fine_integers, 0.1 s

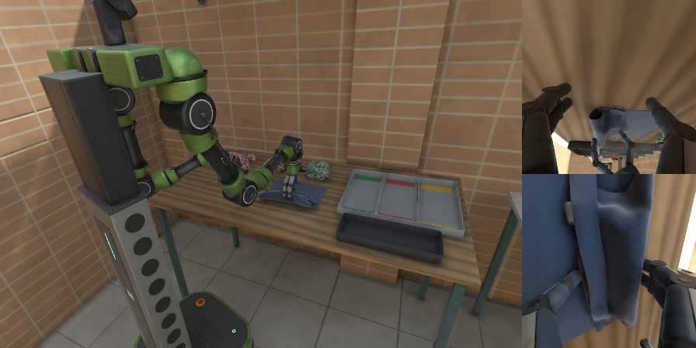R 550 -209 36, -41 -12 -91, -87 -25 42, 75, tips 0 -47 145, 12 46 147, -12 45 147. L 469 12 47, 12 -40 -91, 96 27 1, 105, tips 0 62 146, 12 -60 147, -12 -60 147. Base. Camera -375 -928 771, 63 62 -47, 66 -74 -8
55044,-20929,3618,22119,-16657,-3696,7521,0,-4676,14494,1152,4584,14662,-1151,4526,14655,46906,1172,4713,16692,22102,-3595,10481,0,6170,14585,1151,-6032,14693,-1151,-6010,14684,0,0,0

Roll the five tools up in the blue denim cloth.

55220,-20858,3664,21825,-16435,-4000,6000,0,-4273,14495,1152,4283,14661,-1151,4174,14655,46917,1163,4706,16692,22103,-3597,10513,0,6199,14579,1151,-6072,14686,-1151,-6049,14677,0,0,0
